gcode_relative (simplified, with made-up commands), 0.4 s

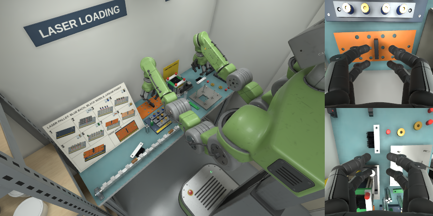R 594 -290 122, 0 -22 -98, -100 -4 0, 30, tips 19 -23 146, 18 23 146, -18 23 146, -18 -23 146. L 649 99 65, -5 4 -100, -2 100 4, 36, tips 18 26 146, 18 -26 146, -18 -26 146, -18 26 147. Base. Camera 46 508 874, 48 -40 -78, -64 -77 0

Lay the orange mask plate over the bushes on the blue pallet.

T1 G91 G1 X0.5 Y-2.7 Z-5.3 A0.0 B0.0 C0.0 S30.7
T2 G91 G1 X4.0 Y-6.3 Z-26.5 A-1.1 B-0.9 C2.7 S36.3
